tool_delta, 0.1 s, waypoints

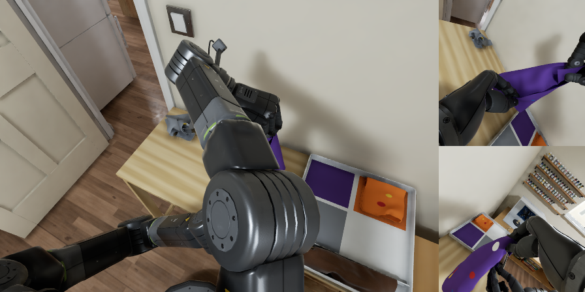R 88 421 344, 30 95 -8, 90 -31 -30, 0, tips 16 41 126, 24 52 126, 5 46 125, -10 43 56, -22 41 51. L 74 548 317, 85 28 44, 52 -30 -80, 0, tips 15 -41 125, 24 -51 126, 7 -49 126, -9 -40 59, -21 -39 53. Base. Camera 1613, -4 81 58, 100 5 0

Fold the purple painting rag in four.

R500501501500500500500t501518494i497491497m500494497r500500500l500500500 L500500499500500500501t501483494i497509496m498508496r500499499l500500500 B500500500
